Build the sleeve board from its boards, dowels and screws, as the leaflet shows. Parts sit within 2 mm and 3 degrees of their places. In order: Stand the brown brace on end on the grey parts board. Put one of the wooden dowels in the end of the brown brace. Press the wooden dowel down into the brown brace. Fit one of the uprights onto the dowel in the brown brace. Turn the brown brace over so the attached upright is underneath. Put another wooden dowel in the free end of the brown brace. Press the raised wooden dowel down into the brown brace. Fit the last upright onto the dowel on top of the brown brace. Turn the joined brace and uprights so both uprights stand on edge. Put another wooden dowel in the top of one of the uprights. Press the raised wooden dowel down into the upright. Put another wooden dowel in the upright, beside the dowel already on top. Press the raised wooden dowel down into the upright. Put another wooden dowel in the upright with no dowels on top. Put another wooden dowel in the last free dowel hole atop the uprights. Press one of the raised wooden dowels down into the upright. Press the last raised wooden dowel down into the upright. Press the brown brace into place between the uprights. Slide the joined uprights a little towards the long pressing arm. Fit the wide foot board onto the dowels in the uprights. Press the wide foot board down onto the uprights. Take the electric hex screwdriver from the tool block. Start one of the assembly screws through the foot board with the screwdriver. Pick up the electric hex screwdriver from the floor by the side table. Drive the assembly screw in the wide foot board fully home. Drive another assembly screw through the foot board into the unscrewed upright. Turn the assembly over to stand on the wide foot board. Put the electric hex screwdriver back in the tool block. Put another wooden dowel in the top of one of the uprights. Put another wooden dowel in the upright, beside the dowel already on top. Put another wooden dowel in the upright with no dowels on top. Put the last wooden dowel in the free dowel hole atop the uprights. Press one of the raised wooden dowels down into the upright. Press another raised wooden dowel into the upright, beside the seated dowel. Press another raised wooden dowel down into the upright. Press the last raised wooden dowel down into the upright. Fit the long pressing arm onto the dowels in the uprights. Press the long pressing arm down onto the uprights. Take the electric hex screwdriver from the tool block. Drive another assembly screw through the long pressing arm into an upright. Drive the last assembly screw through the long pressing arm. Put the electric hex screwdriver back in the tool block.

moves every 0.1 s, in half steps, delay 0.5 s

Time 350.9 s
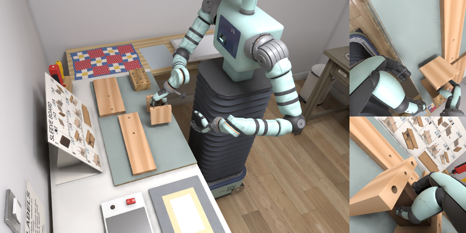C545 R487735496494600507403496477012t513525604i518549606m502550605e515706571 L528718460431489571513401497053t513494604i518428605m503428605e633706451

hold
R501496502
hold
Rt503532484i499475488m502487494
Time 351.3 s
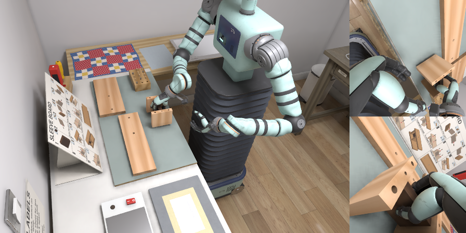C545 R488736495490598517404495472012t513525604i518549606m502550605e515705567 L528718460431489571513401497053t513494604i518428605m503428605e633706451

hold
hold
R500496504i500476488m501489495
L502496503
hold
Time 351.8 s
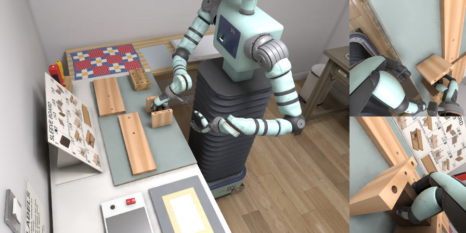C545 R488736495490598518404495472012t513525604i517549606m503550605e514704566 L528718460431489571513401497053t513494604i518428605m503428605e633706451

hold
R502498503
R504502502499500503500
R504504502498500504500
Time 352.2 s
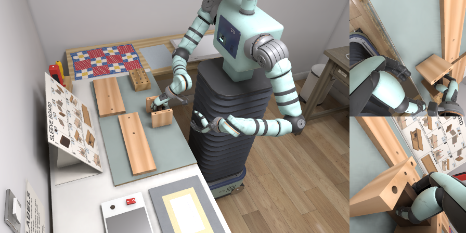C545 R487736495490598517404495472012t512525604i516549606m505550605e514704567 L528718460431489571513401497053t513494604i518428605m503428605e633706451

R502504503
hold
R501500502
R501500502
